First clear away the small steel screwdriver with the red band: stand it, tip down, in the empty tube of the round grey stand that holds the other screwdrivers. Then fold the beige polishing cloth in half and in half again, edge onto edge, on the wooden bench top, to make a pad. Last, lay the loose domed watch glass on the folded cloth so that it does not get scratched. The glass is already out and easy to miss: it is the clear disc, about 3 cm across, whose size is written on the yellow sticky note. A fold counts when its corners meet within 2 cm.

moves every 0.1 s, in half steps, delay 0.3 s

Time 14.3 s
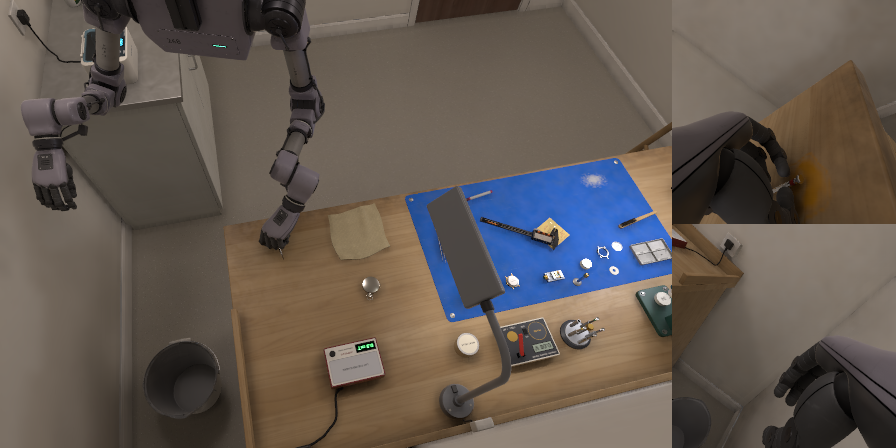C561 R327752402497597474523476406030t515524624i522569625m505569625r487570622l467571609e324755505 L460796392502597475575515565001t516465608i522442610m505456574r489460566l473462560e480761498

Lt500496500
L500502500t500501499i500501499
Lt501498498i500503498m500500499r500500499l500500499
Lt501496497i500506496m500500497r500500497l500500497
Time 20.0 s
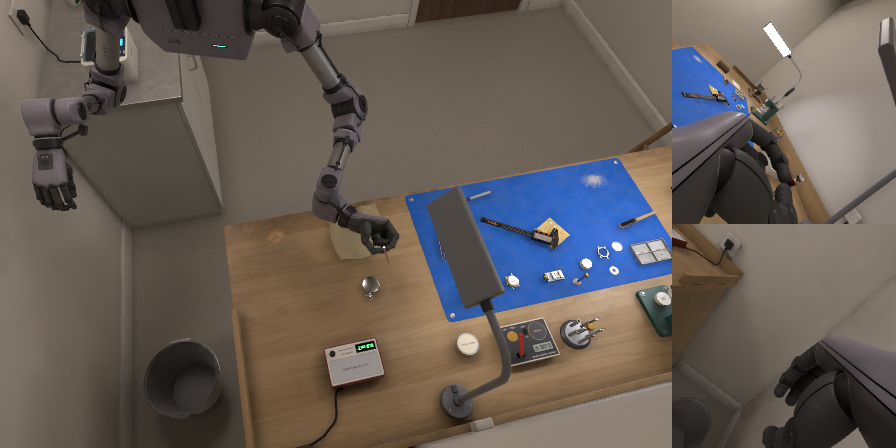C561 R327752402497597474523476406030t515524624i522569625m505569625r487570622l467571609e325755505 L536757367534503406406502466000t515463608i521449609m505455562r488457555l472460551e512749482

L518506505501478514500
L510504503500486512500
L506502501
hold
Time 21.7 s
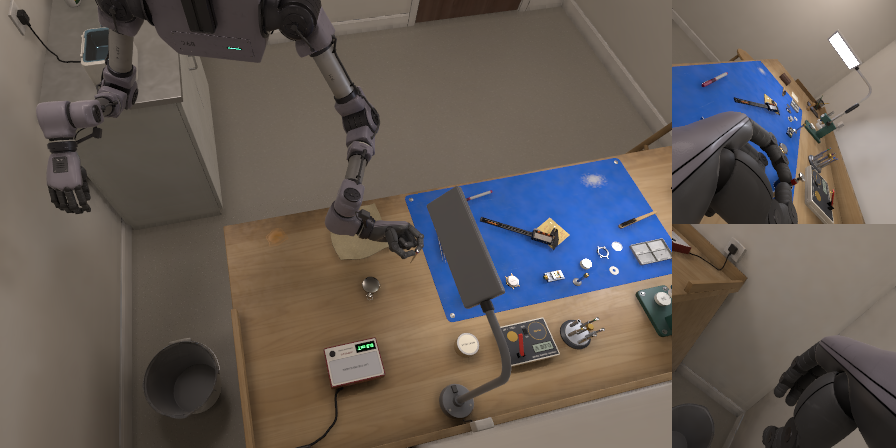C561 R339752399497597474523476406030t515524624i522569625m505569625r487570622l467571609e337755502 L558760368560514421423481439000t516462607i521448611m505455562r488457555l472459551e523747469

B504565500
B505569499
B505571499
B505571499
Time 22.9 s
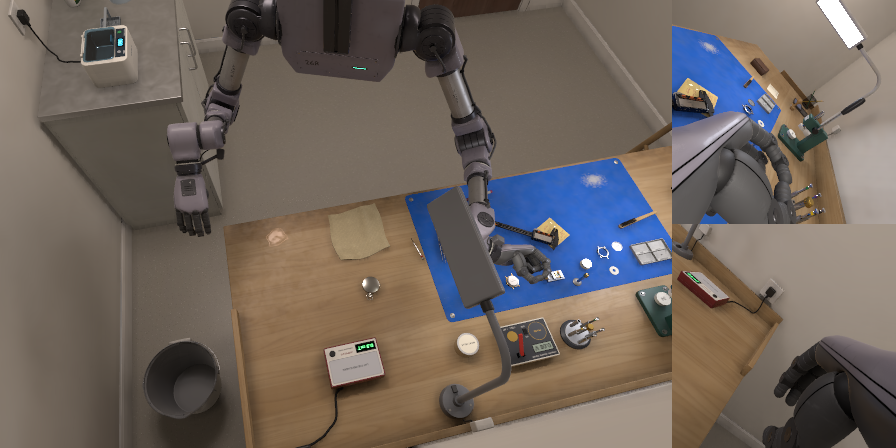C561 R421752384497597474522476406030t515524624i522569625m505569625r487570622l467571609e418755487 L639760350559514420423481439000t515461608i521450609m505456566r488458558l472460553e604747452

Li500502499 B502531499
Lt501499500i500503499 B501523500
B501514500
hold
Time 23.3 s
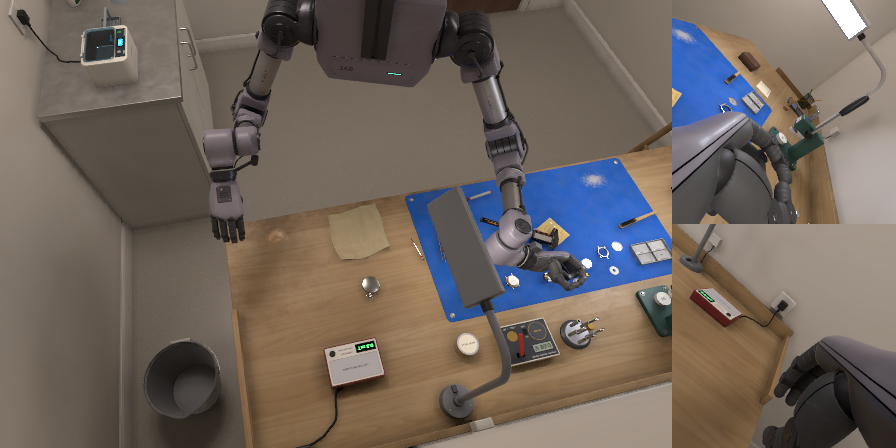C561 R441752380497597474522476406030t515524624i522569625m505569625r487570622l467571609e438755482 L659760346559514420423481439000t515461608i521450609m505456568r488459560l473461554e625747448

Lt500498499
hold
hold
Li500502498
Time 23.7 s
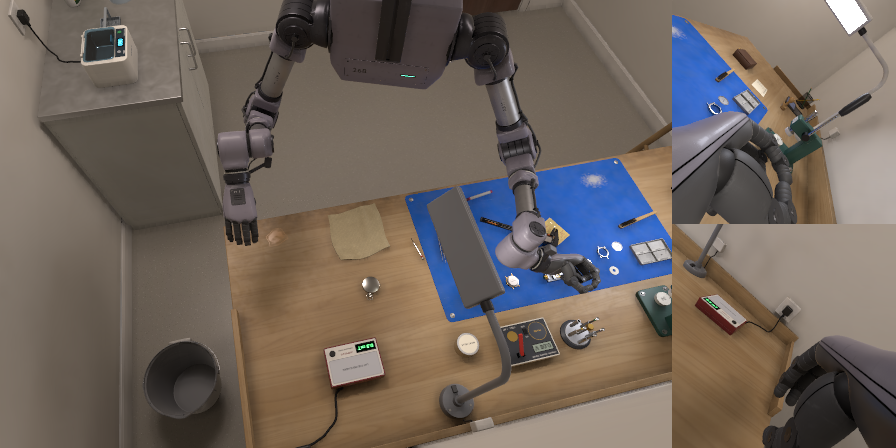C561 R448752378497597474522476405030t515524624i522569625m505569625r487570622l467571609e445755481 L666760345559514420423481440000t516461608i521450610m505456568r488459560l473461554e631747446

hold
hold
Lt500499500
hold
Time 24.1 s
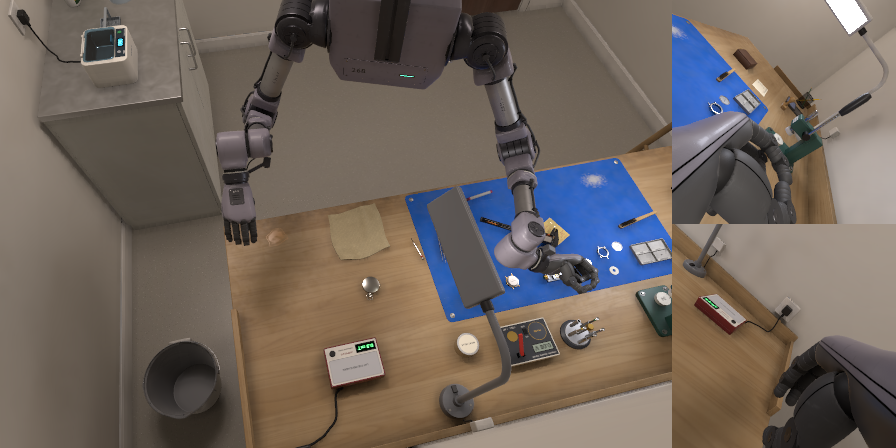C561 R447752378497597474522476405030t515524624i522569625m505569625r487570622l467571609e445755481 L665760345559514420423481440000t515460608i521450610m505456568r488459560l473461554e631747446

hold
L499502490
L497502476
L495502460
L494504453
L496508454
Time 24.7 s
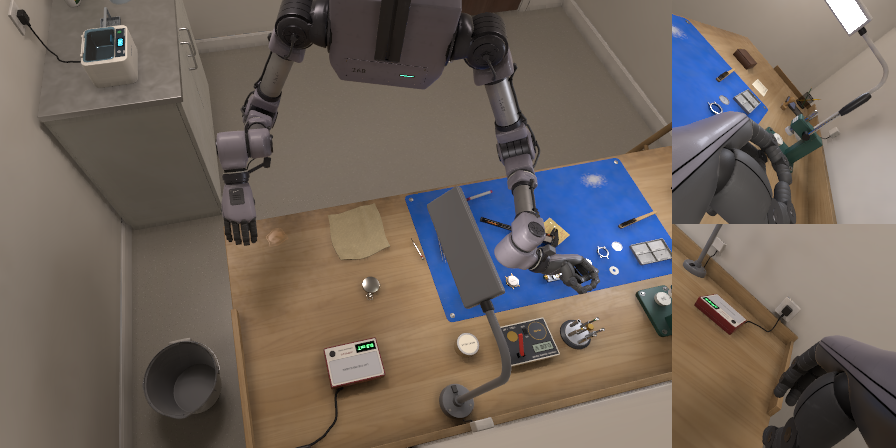C561 R447752379497597474522476405030t515524624i522569625m505569625r487570622l467571609e445755481 L665760344559514420423481440000t515460608i521450609m505456568r488459560l473461554e631747446

L495514460
L497516473
L498518483
L499510493
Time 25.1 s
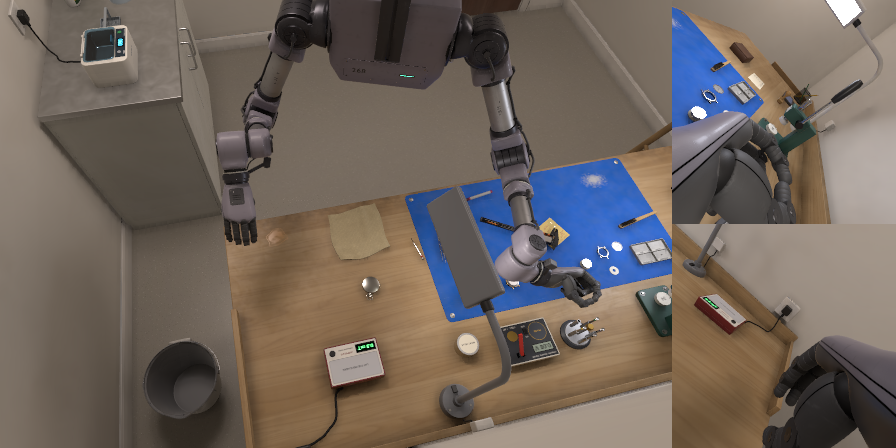C561 R447752378497597474522476405030t515524624i522569625m505569625r487570622l467571609e445755481 L664761335559514420423481439000t515460608i521450609m505456568r488459560l473461554e624748438

hold
hold
R515500494 L494490510497504496500
R529500489 L488476521492508493500t500501500i500499499m500500502r500500502l500501502
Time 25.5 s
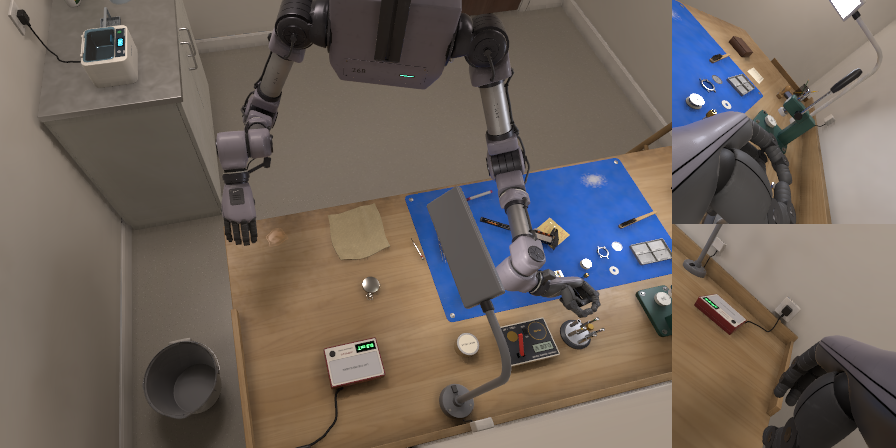C561 R447752379497597474522476405030t515524624i522569625m505569625r487570622l467571609e445755481 L664764331559514420423481439000t515460608i521450609m505456568r488459560l473461554e621748433

R540502486 L488462530487514490500t501505500i501493500m500500504r500501504l500501504
R542502487 L490454531484520487500t500507501i501489500m500500506r500501505l500501505
R543500485 L492450527481526480500
R543500485 L495446522477532476500r500500502
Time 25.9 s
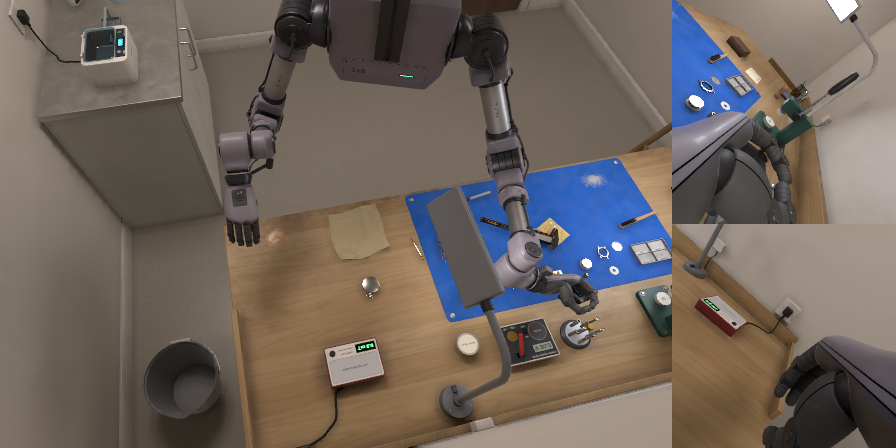C561 R450752377497597474522476406030t515524624i522569625m505569625r487570622l467571609e452757478 L662762333557511418421481442000t515461608i521450609m505456568r489459561l473461555e622749437

R536500485 L497446517479538472500i500499500
R529500489 L498450515482544470500
R517500494 L501462510489546471500
L504472505494546469500
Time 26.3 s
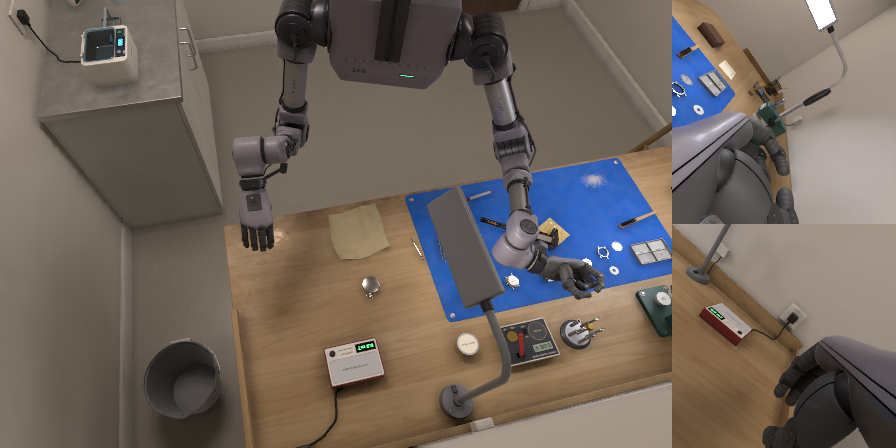C561 R459752374497597474522475406030t515524624i522569625m505569625r487570622l467571609e472760470 L660751338541493409410485460004t515467609i522439609m505456574r489460565l473462559e631748450

L509482500501546469500
L514490496509546471500
L516496493516546472500
L517500491520544472500
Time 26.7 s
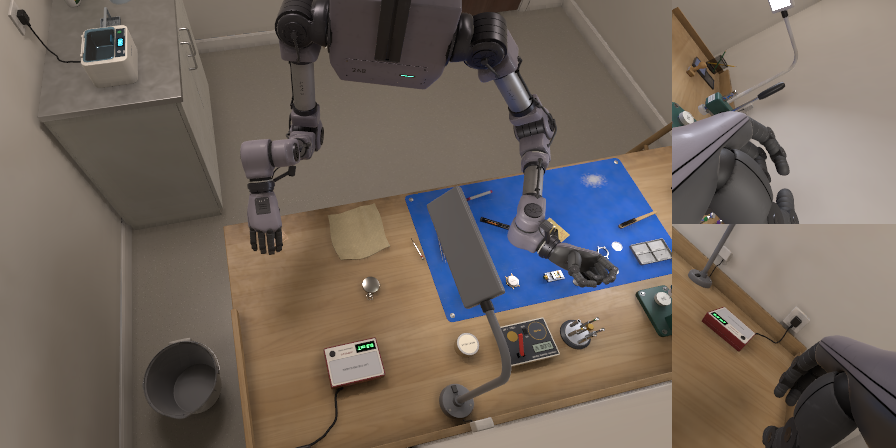C561 R463753373497597474522476406030t515524624i522569625m505569625r487570622l467571609e481760466 L659742340506479402400504493005t515468609i522439609m505456574r489460566l473462560e646740462

L516506488524542477500
L516510488530540480500
L516512488533538482500
L515516490536536484500
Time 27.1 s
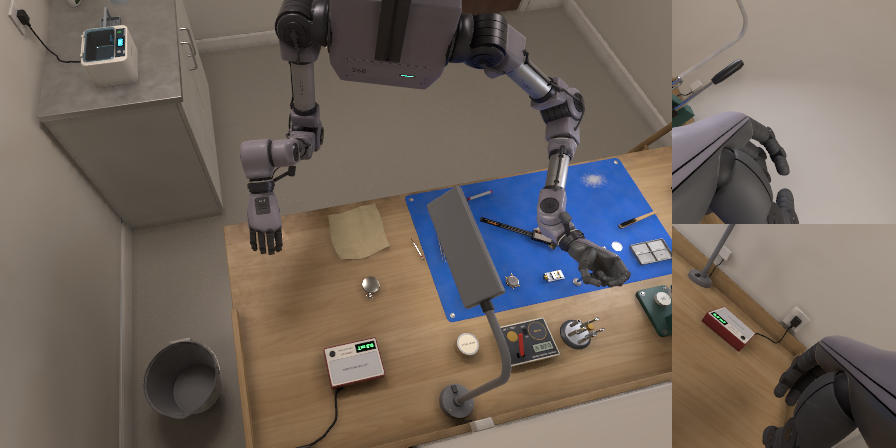C561 R463753373497597474522476406030t515524624i522569625m505569625r487570622l467571609e480760466 L660741339470491405407524527005t515468609i522439609m505456574r489460566l473462560e660724465

L515522490543532489500
L517528494548528492500
L524538497550520496500
L529546505555514501500
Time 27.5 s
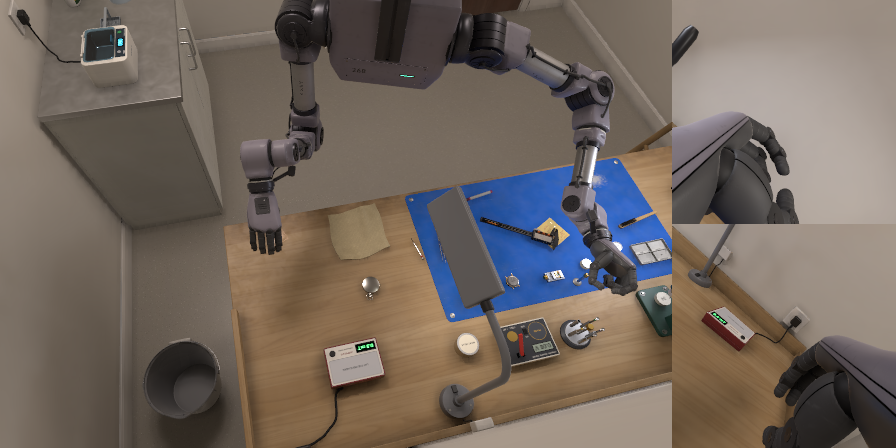C561 R463753373497597474522476406030t515524624i522569625m505569625r487570622l467571609e480760466 L662745337445517418422525558005t515468609i522439609m505456574r489460566l473462560e668707462

L527546508554506509500
L525542512553498516500
L524536515552490517500
L522526519551486515500
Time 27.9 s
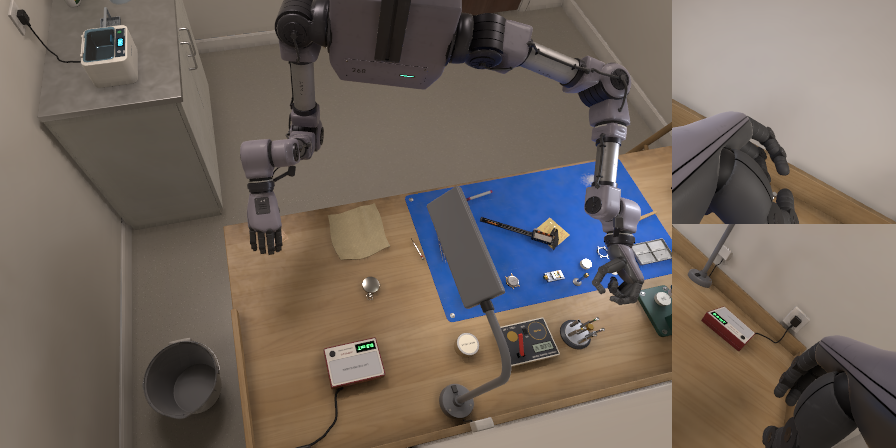C561 R463753373497597474522476405030t515524624i522569625m505569625r487570622l467571609e480760466 L666754337434545440434502575005t515468609i522439609m505456574r489460566l473462560e671699458

L521518523550482509500
L524516531551480503500
L526514544550480496500
L528514552549478490500
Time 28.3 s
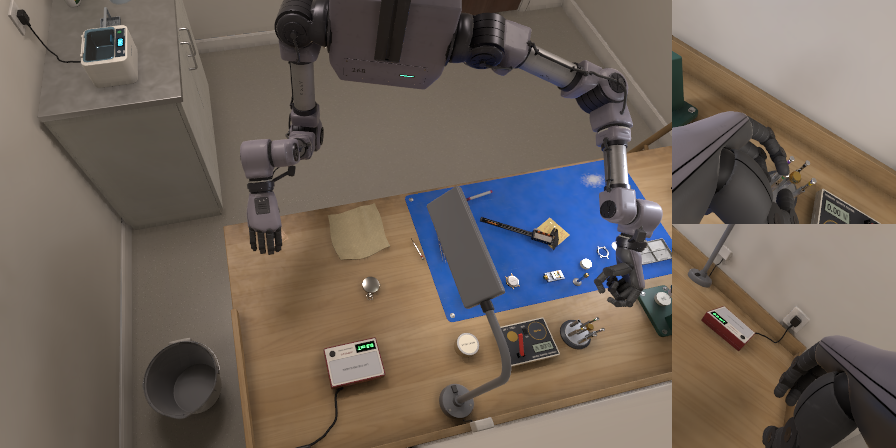C561 R463753373497597474522476405030t515524624i522569625m505569625r487570622l467571609e481760466 L671762341430556456432466565005t515468609i522439609m505456574r489460566l473462560e670702456

L533516560547476485500
L534520567546476482500
L536522575546474480500
L536524579544472479500
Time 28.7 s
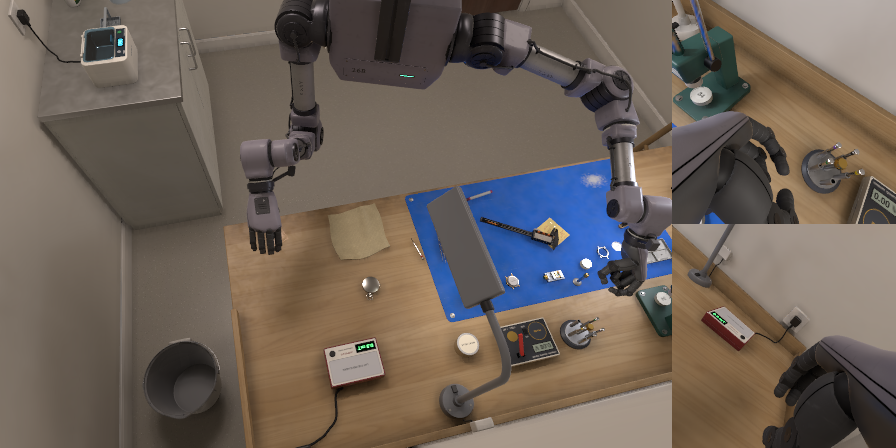C561 R463753373497597474522476406030t515524624i522569625m505569625r487570622l467571609e480760466 L677765350437571469423448537005t515468609i522439609m505456574r489460566l473462560e671698454

L538526585542470478500
L539530590540470477500
L539532595537468475500
L539534599535466474500
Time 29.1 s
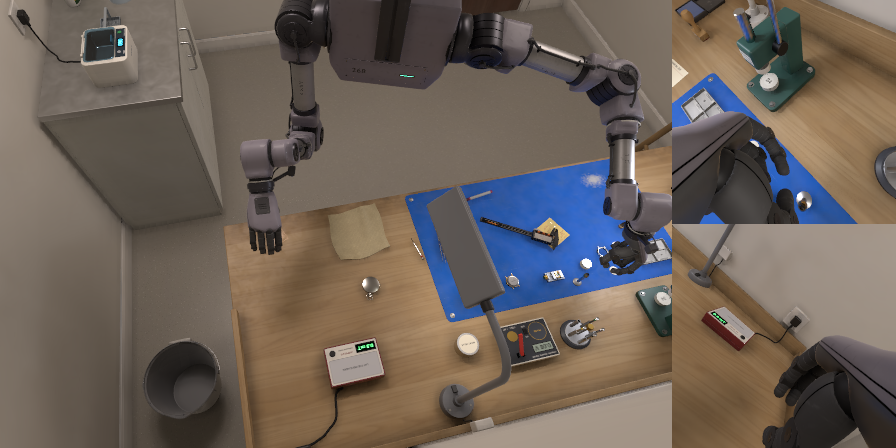C561 R463753373497597474522476405030t515524624i522569625m505569625r487570622l467571609e480760466 L685770366453587484412453504005t515468609i522439609m505456574r489460566l473462560e672693454

L536532604535466474500
L533532610532464475500
L529528605528468474500
L525524599527470476500
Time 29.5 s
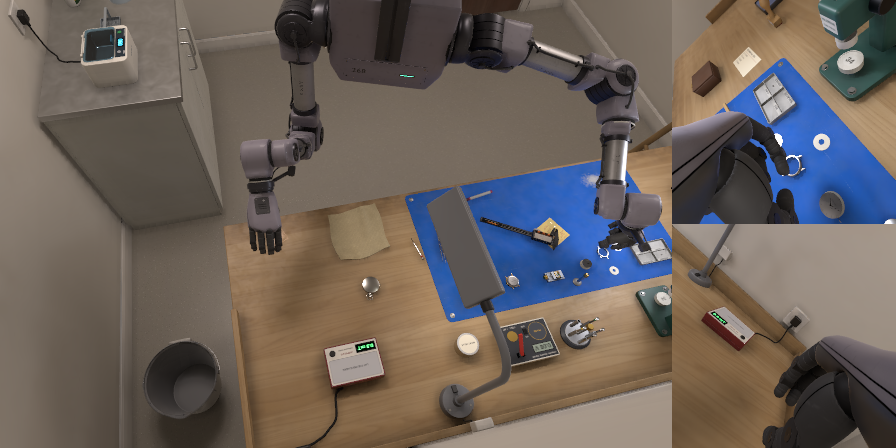C561 R463753373497597474522476405030t515524624i522569625m505569625r487570622l467571609e480760466 L695777386473596499408473471005t515468609i522439609m505456574r489460566l473462560e672695457

L517518585523474479500
L512512569519480483500
L509508553515486485500
L506506535510490490500
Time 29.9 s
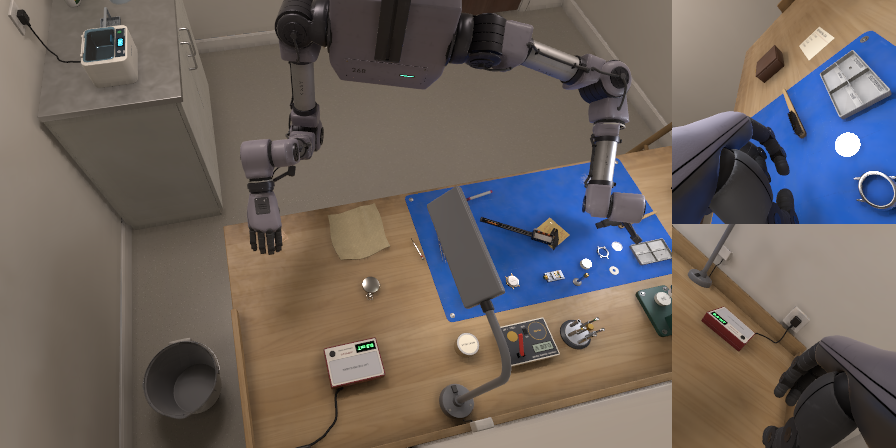C561 R463753373497597474522476405030t515524624i522569625m505569625r487570622l467571609e480760466 L703783408489598515416499446005t515468609i522439609m505456574r489460566l473462560e671700461

L504504518
hold
L500498500
hold
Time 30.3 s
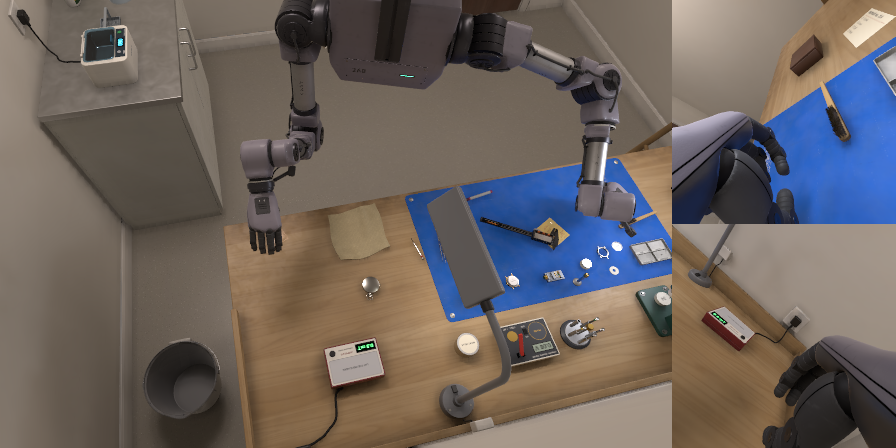C561 R463753373497597474522476405030t515524624i522569625m505569625r487570622l467571609e480760466 L705784420498597525423514437005t515468609i522439609m505456574r489460566l473462560e670705465

hold
hold
B501496500
B504490500
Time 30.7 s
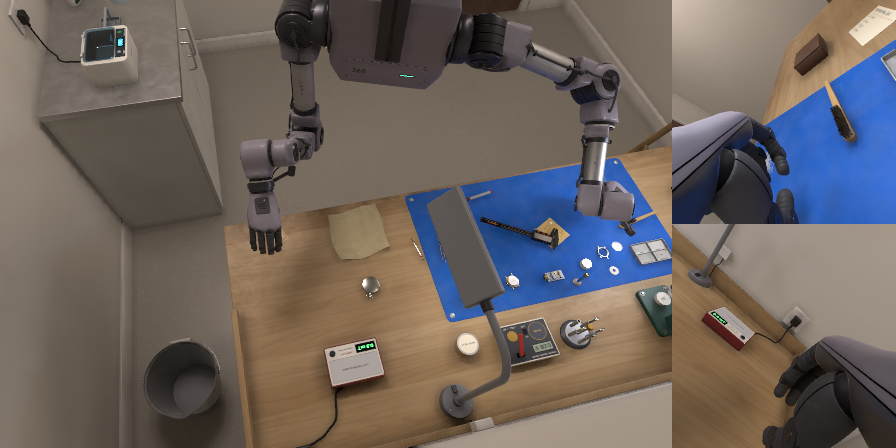C561 R463753373497597474522476405030t515524624i522569625m505569625r487570622l467571609e480760466 L705784421498597525424515437005t515468609i522439609m505456574r489460566l473462560e670704465

B507482500
L497502498 B510475500
B513468500
B516462500
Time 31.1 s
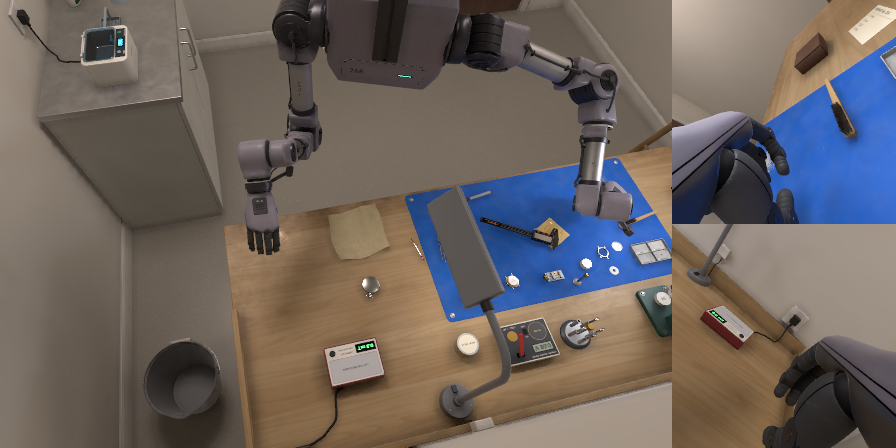C561 R460753372497597475522476405030t515524624i522569625m505569625r487570622l467571609e479760466 L703784420498597525424515437005t515468609i522439609m505456574r489460566l473462560e668704464

B518456500
B520451501
B521446501
B523443500
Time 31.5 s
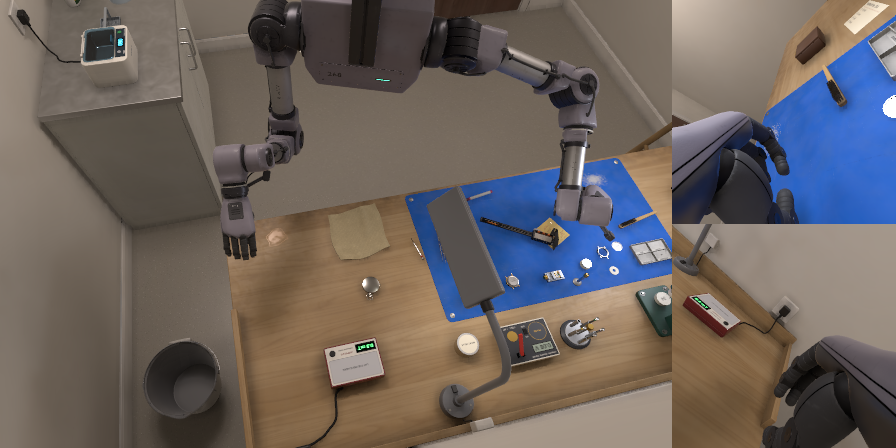C561 R445753368497597474522476405030t515524624i522569625m505569625r487570622l467571609e465760462 L688784416498597525424515437005t515468609i522439609m505456574r489460566l473462560e654704461

B525439500
B526435500
B527433500
B527433500
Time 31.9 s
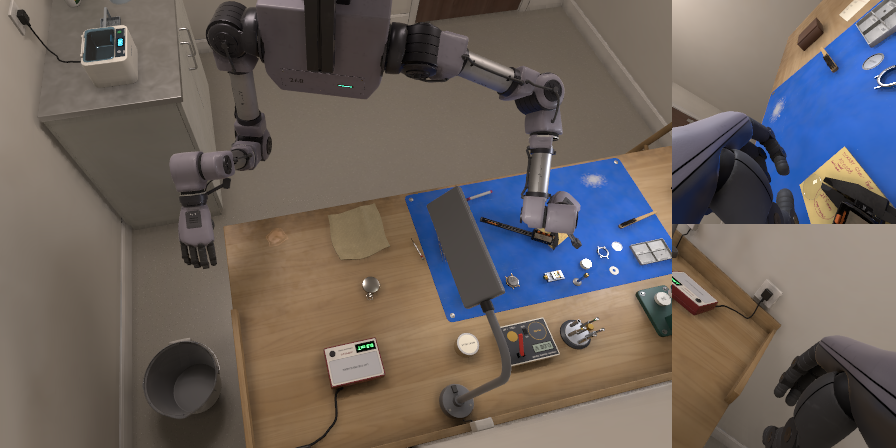C561 R421753362497597474522476406030t515524624i522569625m505569625r487570622l467571609e442760456 L663784410498597525424515437005t515468609i522439609m505456574r489460566l473462560e631704455

B527433501
B527433501
B526434500
B526437500
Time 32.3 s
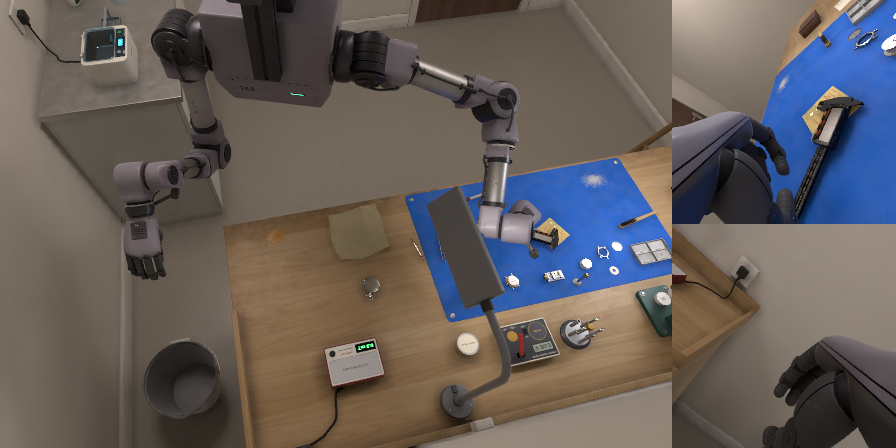C561 R391753354497597474522476406030t515524624i522569625m505569625r487570622l467571609e412760449 L633784402498597525424515437005t515468609i522439609m505456574r489460566l473462560e601704448

B525439501
B523443501
B521447500
B519451500
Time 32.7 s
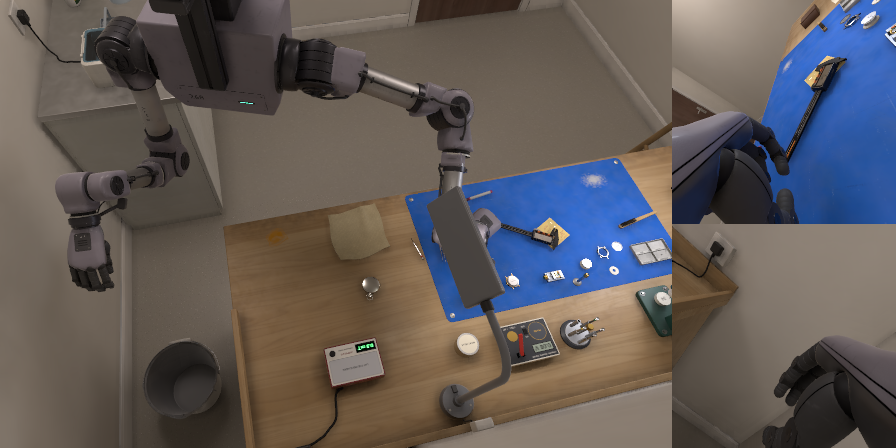C561 R361753346497597474522476406030t515524624i522569625m505569625r487570622l467571609e383760441 L604785395498597525424515437005t515468609i522439609m505456574r489460566l473462560e572704440

B517458500
B515464500
B512471500
B509477500
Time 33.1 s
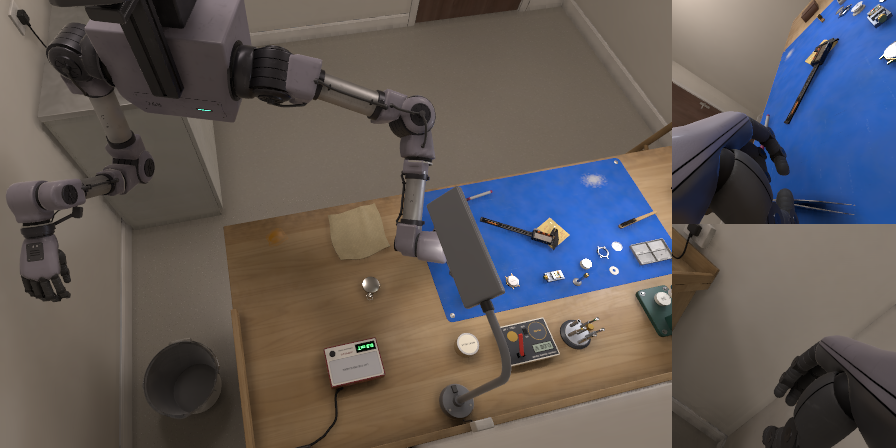C561 R338752340497597474522476406030t515524624i522569625m505569625r487570622l467571609e359760435 L581785390498597525424515437005t515468609i522439609m505456574r489460566l473462560e548704434

B506484500
B503492500
hold
hold
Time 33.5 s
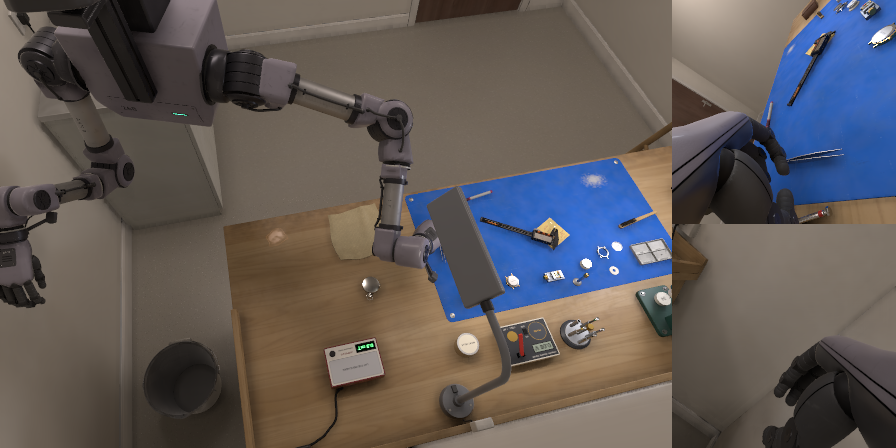C561 R326752337497597474522476406030t515524624i522569625m505569625r487570622l467571609e345760431 L569785386498597525424515437005t515468609i522439609m505456574r489460566l473462560e534704431

hold
hold
hold
hold
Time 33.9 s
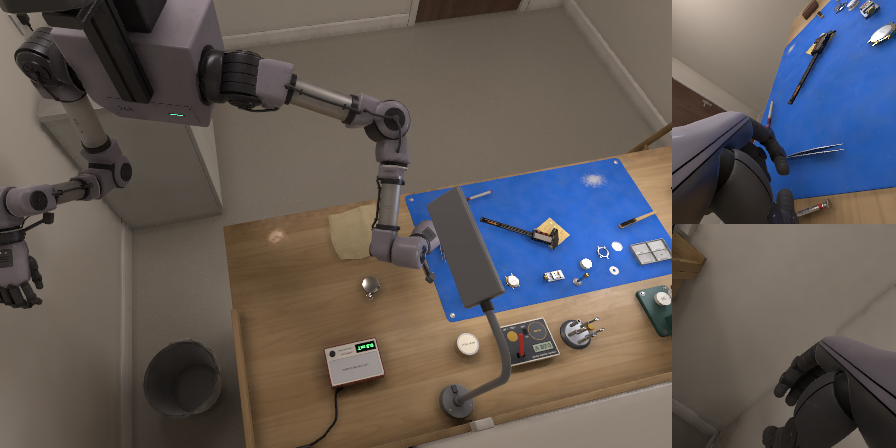C561 R325753337497597474522476406030t515524624i522569625m505569625r487570622l467571609e343760431 L568784386498597525424515437005t515468609i522439609m505456574r489460566l473462560e532704430

hold
L497504501500498500500
L493508501500496500500
L491510500500494500500
L490510501
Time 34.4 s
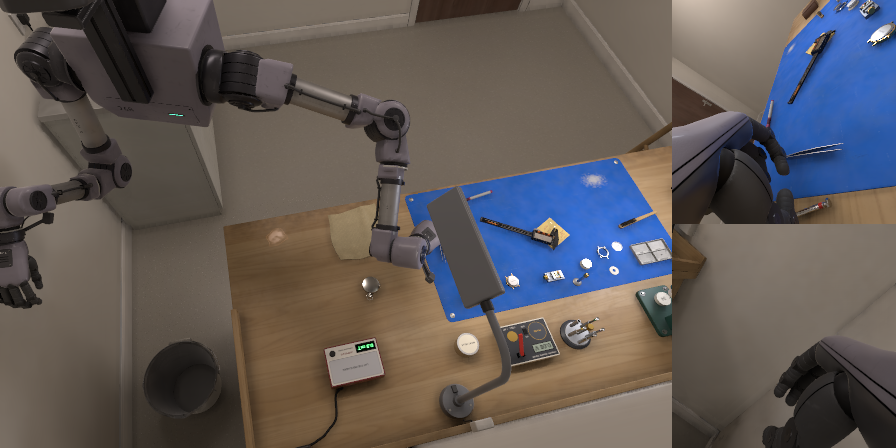C561 R325753337497597474522476406030t515524624i522569625m505569625r487570622l467571609e343760431 L568784386498597525424515437005t515468609i522439609m505456574r489460566l473462560e532704430

L493508501500496500500
L495508502500496500500
L496510500500496500500
L497512501
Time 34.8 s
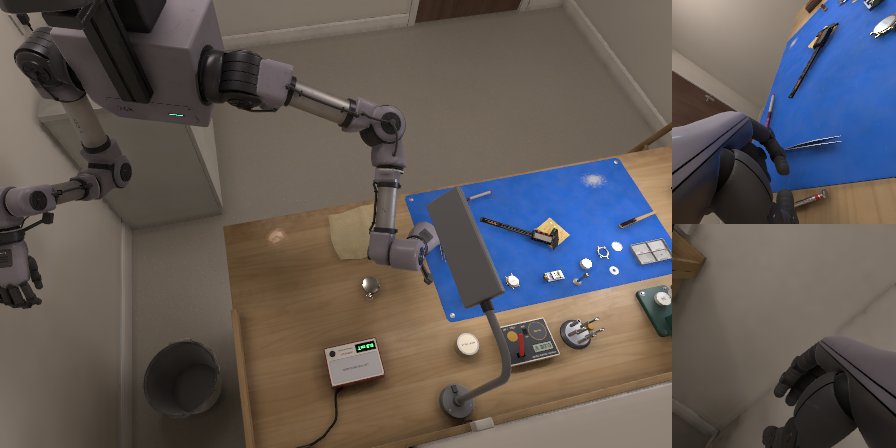C561 R325753337497597474522476406030t515524624i522569625m505569625r487570622l467571609e343760431 L566786386497597525426515434005t515468609i522439609m505456574r489460566l473462560e530709431

L499512502
L500512500
L500512500
L500512500
